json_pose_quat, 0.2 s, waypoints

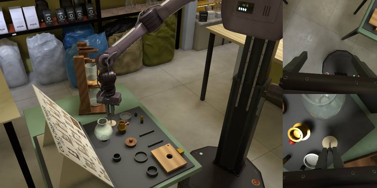R 460 -475 68, 0 0 -100, 47 -88 0, 12. L 255 199 255, 34 -1 -94, 0 -100 1, 110. Base. Camera 1144 289 866, -64 -53 -56, -63 77 0
{"right": {"position": [0.460, -0.475, 0.068], "rotation": [0.001, -0.971, -0.241, 0.001], "gripper": 0.012}, "left": {"position": [0.255, 0.199, 0.255], "rotation": [0.003, 0.985, -0.001, 0.173], "gripper": 0.110}, "base": [0.000, 0.000, 0.000]}

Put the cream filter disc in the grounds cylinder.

{"right": {"position": [0.459, -0.475, 0.076], "rotation": [0.000, -0.971, -0.241, 0.001], "gripper": 0.008}, "left": {"rotation": [0.004, 0.985, -0.001, 0.174]}}
